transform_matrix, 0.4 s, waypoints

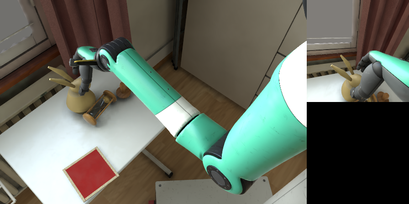R 487 -407 809, 41 11 -91, 24 -97 0, 69, tips 22 12 153, 30 100 154, 6 103 155. Camera 277 177 1525, -3 -56 -83, -100 5 0
matrix: 0.879 0.244 0.410 0.487 0.220 -0.970 0.105 -0.407 0.423 -0.002 -0.906 0.809; gripper: 0.069; thumb: 0.022 0.012 0.153; index: 0.030 0.100 0.154; middle: 0.006 0.103 0.155

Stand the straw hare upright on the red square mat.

matrix: 0.878 0.243 0.412 0.492 0.220 -0.970 0.103 -0.406 0.424 0.000 -0.906 0.789; gripper: 0.056; thumb: 0.022 0.019 0.153; index: 0.030 0.092 0.154; middle: 0.006 0.095 0.155
